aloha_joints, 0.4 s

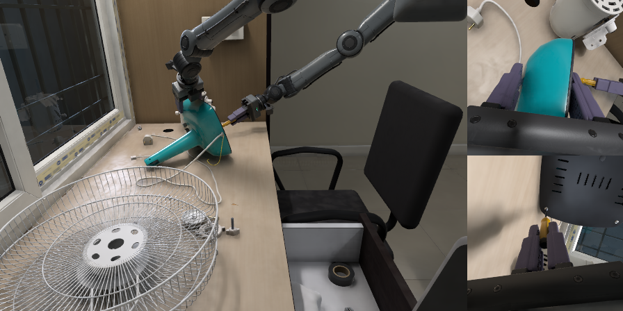R joints 37 -16 -1 21 -36 -7 42, 627 143 65, 50 77 -39, -6 48 88, 12. L joints 78 43 -111 56 -23 26 -85, 693 326 166, 44 -48 -76, -47 -84 26, 60. Torso joints 486. Base. Camera -49 1216 461, 49 -78 -40, -85 -52 -3
[1.369, 0.751, -1.930, 0.984, -0.404, 0.449, -1.491, 0.64, 0.640, -0.273, -0.019, 0.372, -0.621, -0.124, 0.736, 0.13, 0.486, 0.000, 0.000, 0.000]

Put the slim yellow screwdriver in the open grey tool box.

[1.349, 0.737, -1.930, 0.957, -0.401, 0.499, -1.493, 0.25, 0.627, -0.280, -0.019, 0.395, -0.606, -0.143, 0.745, 0.00, 0.486, 0.000, 0.000, 0.000]
